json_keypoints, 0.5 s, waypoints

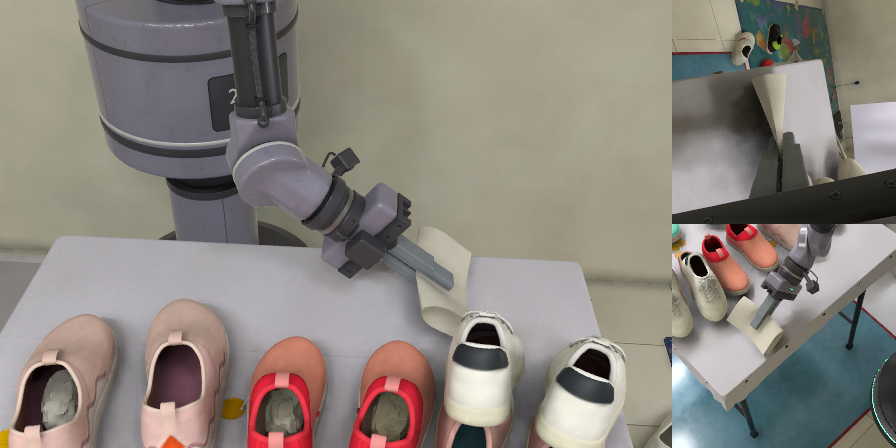R 586 -28 678, 56 56 -61, 43 43 79, 2. Camera 1000 -561 1287, -59 52 -62, 65 76 1
{"arm": {"points": [518.5, -94.9, 751.3, 581.3, -32.9, 669.3, 590.9, -23.4, 686.7]}}

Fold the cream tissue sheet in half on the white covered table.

{"arm": {"points": [513.5, -97.6, 746.4, 574.0, -39.4, 658.1, 591.8, -21.9, 691.8]}}
